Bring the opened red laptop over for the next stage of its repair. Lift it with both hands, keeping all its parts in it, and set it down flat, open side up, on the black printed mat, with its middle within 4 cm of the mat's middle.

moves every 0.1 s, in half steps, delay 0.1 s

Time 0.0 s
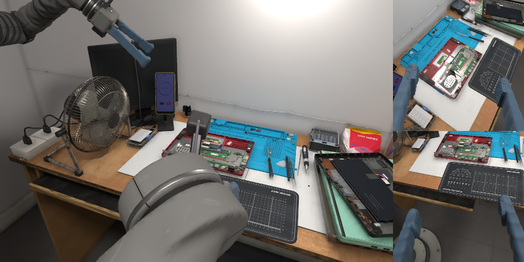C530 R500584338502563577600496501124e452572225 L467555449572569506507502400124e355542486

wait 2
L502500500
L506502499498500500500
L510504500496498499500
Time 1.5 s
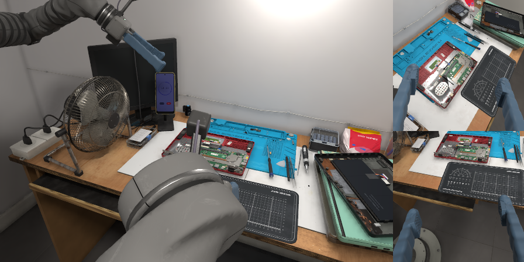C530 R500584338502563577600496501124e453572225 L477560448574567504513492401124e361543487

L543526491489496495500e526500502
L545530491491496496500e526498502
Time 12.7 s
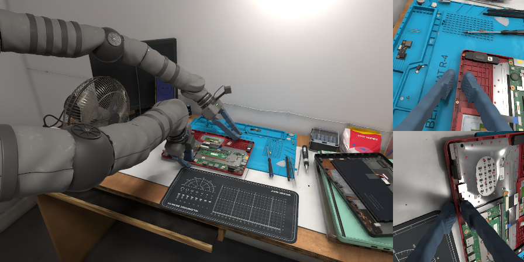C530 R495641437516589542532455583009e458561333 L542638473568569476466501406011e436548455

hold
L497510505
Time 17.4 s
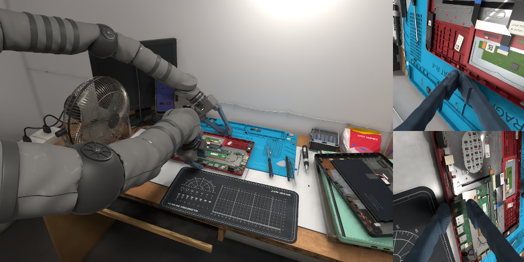C530 R505638435520583553531444577026e463563325 L535640481568571480434571526000e429547463

hold
hold
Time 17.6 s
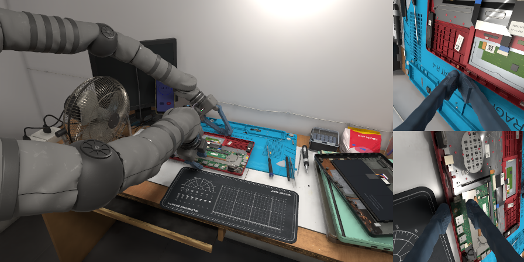C530 R505638436520583552531444577027e463563326 L535639481568571480434571526000e429546463

hold
R503496513 L496506479
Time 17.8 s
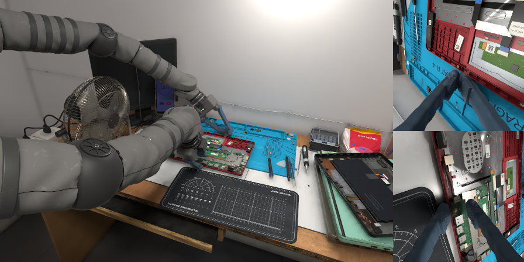C530 R505638436520583552531444577027e463563326 L535640481568571481434571526000e429546463

R507492514 L495504478
R507484514 L495496478
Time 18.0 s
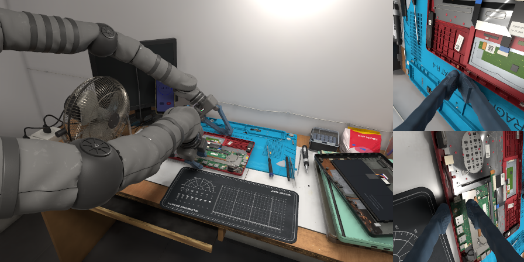C530 R505638436520583552531445577027e463563326 L535639481568571481434571526000e429546463

R508476512 L494488480495506503500
R508466512 L494480480
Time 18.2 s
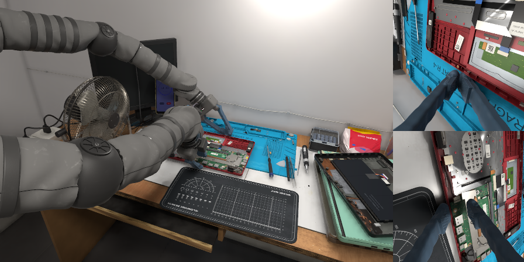C530 R505637436520583552531445577028e463562326 L535638481568571481434571526000e429545464

R506462511 L494474480
R508460512 L494472480495506503500
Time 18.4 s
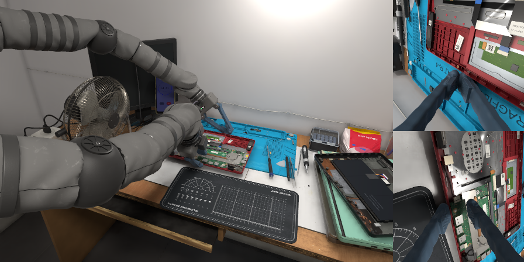C530 R505635436520583552531445577027e464561325 L535636481568571480434571526000e428543464

R506462511 L494474480493506503500
R508470512 L496482481
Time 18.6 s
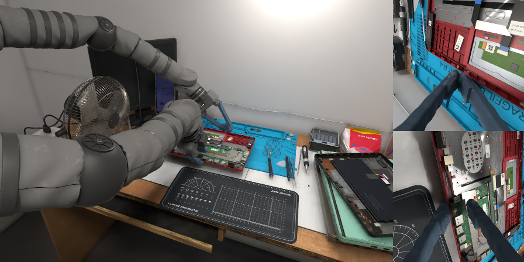C530 R505633435520583552531445577027e465561325 L535634481568571479434571526000e428542465

hold
hold
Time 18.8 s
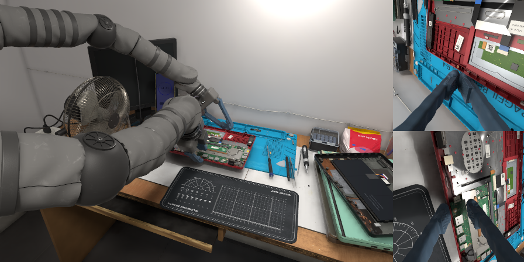C530 R505631435520583552531445577027e466559324 L535632481567571478434571526000e428540465

L494502480
R505492513
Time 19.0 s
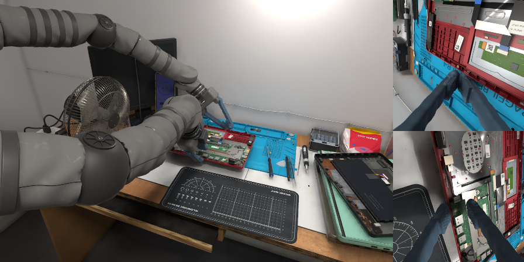C530 R505631435520583552531445577027e466559324 L535632481567570478434571526000e428540465

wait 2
R507488508 L495500474
R510482500 L497494469495506503500
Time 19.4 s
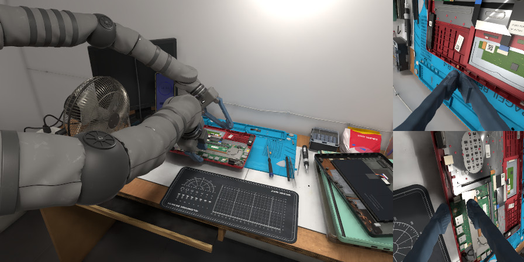C530 R505631436520583552531445577027e466559324 L535632481567570478434571526000e428540465

R513472488 L499486457
R515466477 L502478445493506505500
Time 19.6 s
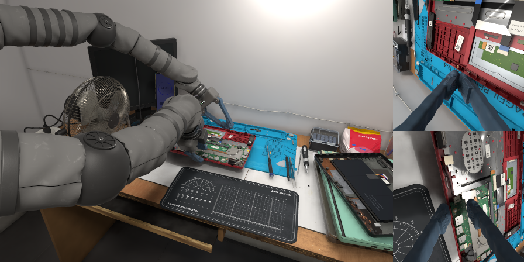C530 R505630434520583552531445577027e468559322 L535631480567570477434571526000e428539466

R516464463505498497500 L503476431493506505500
R521464451 L505474421493508505500
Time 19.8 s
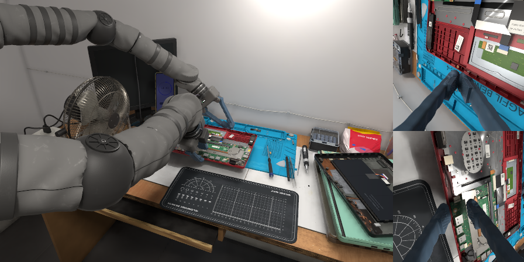C530 R506628431520583552531445577027e470558318 L536629477567571476434571525000e428536466

R523468442505496497500 L507480411493508505500
R525476434e530500421 L509486402491508504500
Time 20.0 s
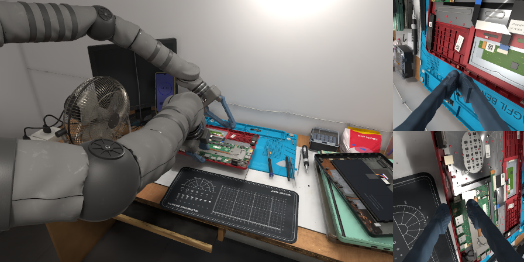C530 R507625426520583552531445577027e474556311 L537627472566571475434571525000e429532465

R526482428e527504416 L511492394491508504500
R527488422 L512498390
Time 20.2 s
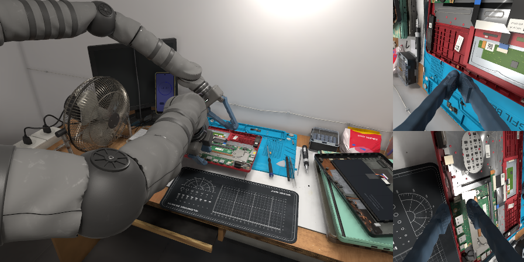C530 R508624421519583552530445577027e475556307 L538626467565571474434571525000e430531465

R528492420505496497500 L510504388493506503500
R529496416 L511508384e531480470
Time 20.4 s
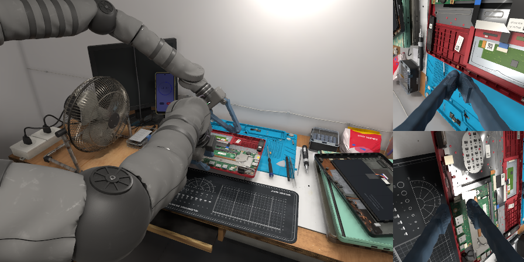C530 R510624412519583552530445578027e478557296 L540625457565571472434571525000e432529463

R529502416 L511512384495504503500
R526506418505496497500 L511516384
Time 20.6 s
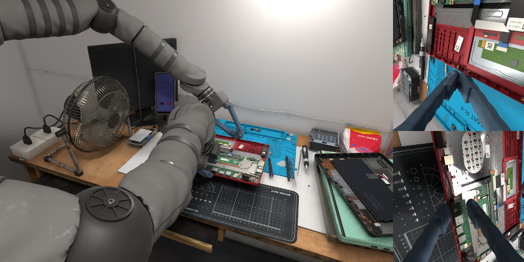C530 R512624406519583552530445578027e479557292 L541626452565570471434571524000e433528462

R525512422 L508520387495502503500
R525514426 L507524391
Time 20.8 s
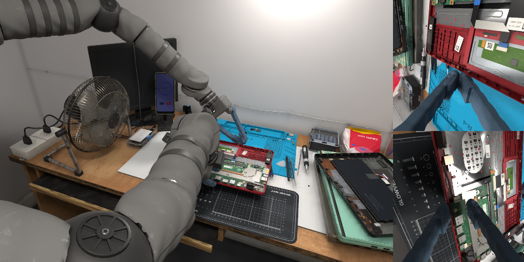C530 R514625396518583553529444578027e480557280 L543627442565571471434571524000e438527457

R525518432 L507526395
R524518438 L505530401e531512462
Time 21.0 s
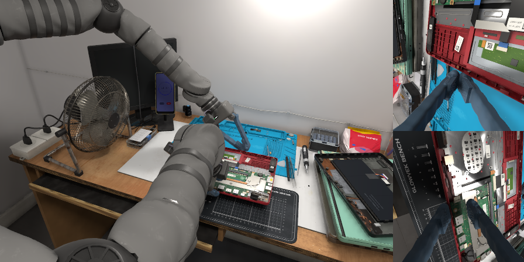C530 R515627389518583553529444578027e479558274 L544629434565571471433571523000e440528455

R522520447 L503532411
R519518459505496495500 L503532421498502502500
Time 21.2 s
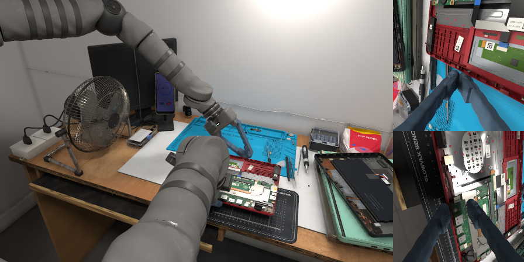C530 R517630382518583552529445578027e479559269 L545631428565571471433571523000e442530452

R516520473 L500532434
R514518485 L497530446
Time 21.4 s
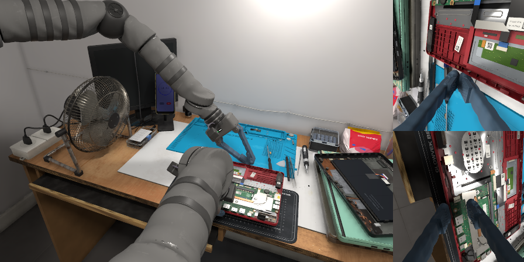C530 R518632378518583553528445578027e478559267 L546633425565571472433571523000e443531451

R511516498 L495526458
R509514506 L493526468
